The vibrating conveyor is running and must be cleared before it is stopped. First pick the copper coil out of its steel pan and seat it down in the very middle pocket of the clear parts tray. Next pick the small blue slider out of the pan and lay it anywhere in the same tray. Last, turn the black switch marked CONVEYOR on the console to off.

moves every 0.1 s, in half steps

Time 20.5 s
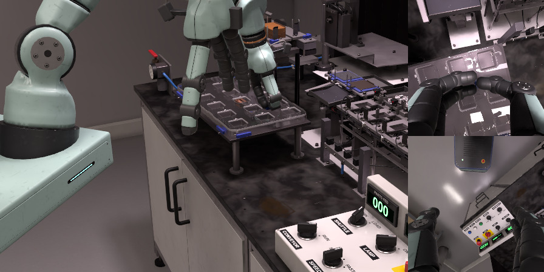C525 R501598494500600499542501591152t500408677i515590678m485590678e418517464 L538665646523597501521496402000t500512658i515493659m485490660e468530623

Lt500499500m500501500
Lt500501500i500499500m500499500
Li500498500
Lt500501500m500498500
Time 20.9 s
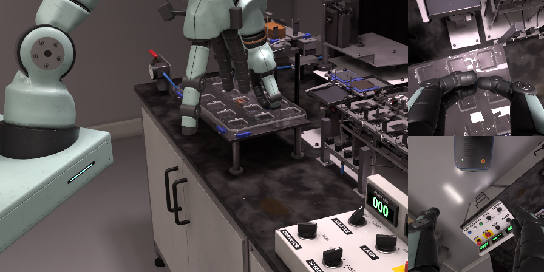C525 R501598494500600499542501591152t500408677i515590678m485590678e418517464 L538665646523597501521496402000t500513658i515492659m485490660e468530623

Lt500502500i500498500m500498500
Lt500505500i500496500m500495500
Lt500507500i500491500m500490500
Lt500505500i500492501m500489500
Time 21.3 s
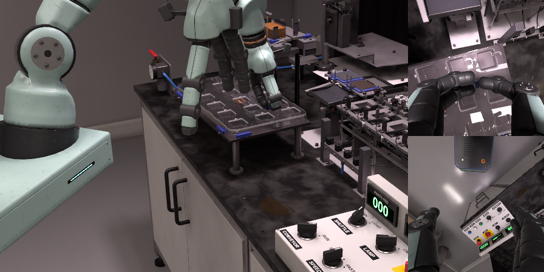C525 R501598494500600499542501591152t500408677i515590678m485590678e418517464 L538665646523597501521496402009t500518658i515487659m485486660e468530623

Lm500491500
hold
hold
Li500499500
Lm500500501
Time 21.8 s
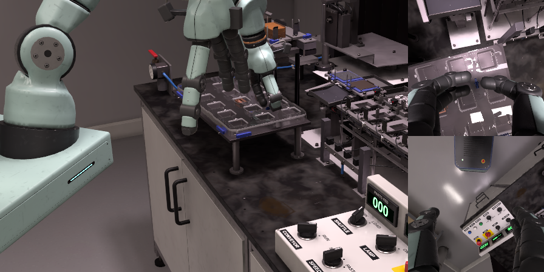C525 R501598494500600499542501591152t500408677i515590678m485590678e418517464 L538665646523597501521496402018t500520658i515482660m485478660e468530623

Lm500501501
Lm500502501
Lm500502501
Lm500502501
R509510506500498500500t500504500i500496500m500496500 L501490498m500502501
R520526514500496500500t500507500i500493500m500493500 L501474498
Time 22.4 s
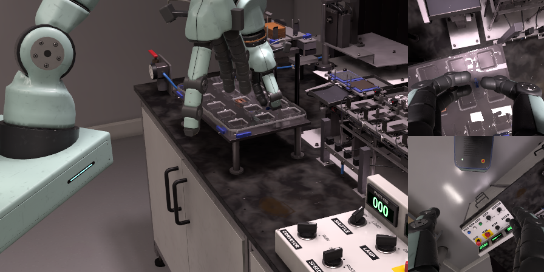C525 R502600494500600499541501591152t500411677i515587679m485587679e418518465 L538664645523597501521496402017t500520658i515482660m485481661e468529623

R535544525500494500500t500510500i500490500m500490500 L499458497m500501500
R548558532500492500500t500510500i500490500m500490500 L497448497m500501499
R554564537500492500500t500509500i500490500m500490500 L490436498
R558566538501490498500t500507499i500490499m500490499 L482420497
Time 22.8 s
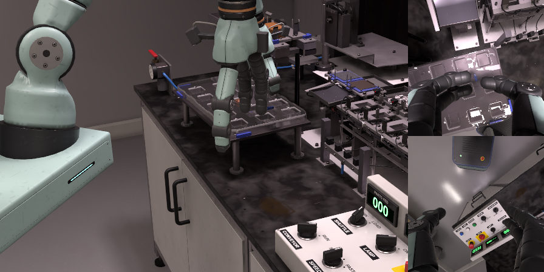C525 R512612501499600499536501593128t500423677i515574679m485574679e429525470 L537651645523597501521496402016t500520658i515482660m485482660e462524621

R556566537501490498500t500506499i500490499m500490499 L477412493
R554568537501490498500t500506500i500490500m500490500 L473412491
R556570537501490498500t500507500i500490500m500490500 L477428493
R559570536501490498500t500508500i500489500m500489500 L484450496
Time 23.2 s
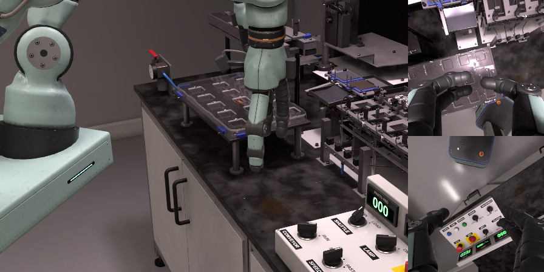C525 R524626510499600499529501596107t500431677i515561678m485561678e442538477 L532635644524597501521496402016t500520658i515482660m485482660e449515617

R559570536501490498500t500508500i500488500m500488500 L493474497
R557572536501490498500t500509500i500488500m500488500 L496490499
R556570537500490496500t500509500i500489500m500489500
R555568541500490496500t500509500i500489500m500489500
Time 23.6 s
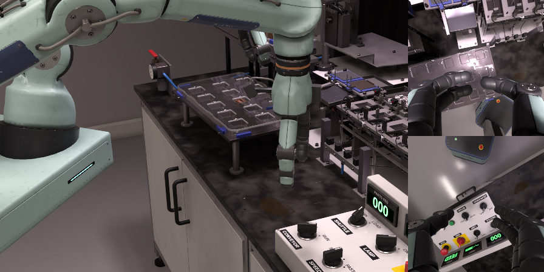C525 R536641517499600499522501598082t500442677i515547678m485547678e453555486 L531632643523597501521496402016t500520658i515482660m485482660e446514617

R551568540501492498500t500509500i500489500m500489500
R548574532501492498500t500509500i500488500m500488500
R535576520t500509500i500488500m500488500
R517576511t500510500i500488500m500488500
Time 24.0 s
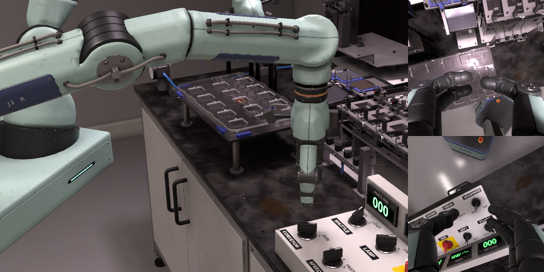C525 R544657524499600499518501598057t500453677i515533678m485533678e460576496 L531633643523597501521496402016t500520658i515482660m485482660e446514617

R506566502t500511500i500489500m500489500
R503554499t500511500i500495500m500495500
R503532499t500511500i500496500m500496500
Rt500511500
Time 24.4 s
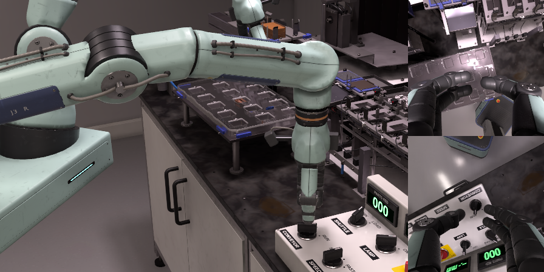C525 R545667524500600499518501598036t500467677i515525678m485525678e462582496 L531633643523597501521496402016t500520658i515482660m485482660e446514617

R500500500t500503499i500496499m500496499
Rt500501500i500499500m500499500
Rt500502500
R500504500t500505499i500497499m500497499
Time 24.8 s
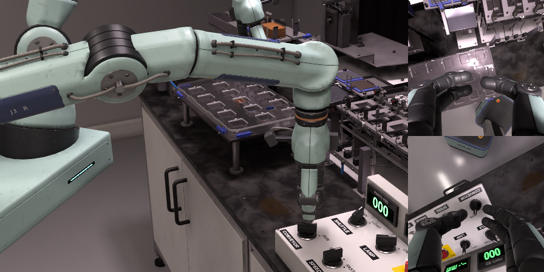C525 R545667524500600499518500598030t500471676i515524678m485524678e462582496 L531633643523597501521496402016t500520658i515482660m485482660e446514617

R496520500t500500501i500501500m500501500
R491534501t500502500
R494536500i500503501m500503501
R496532500t500502500i500501501m500501501
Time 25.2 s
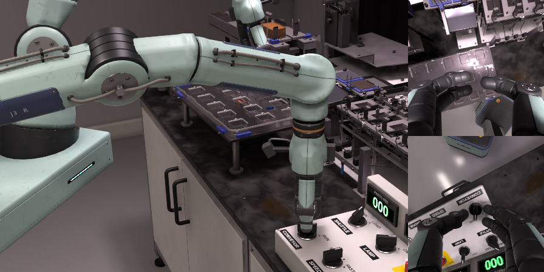C525 R544673524500600499518501598029t500473676i515525678m485525678e462583495 L531633643523597501521496402016t500520658i515482660m485482660e446514617

R496528500
R497522501
R500512500
hold
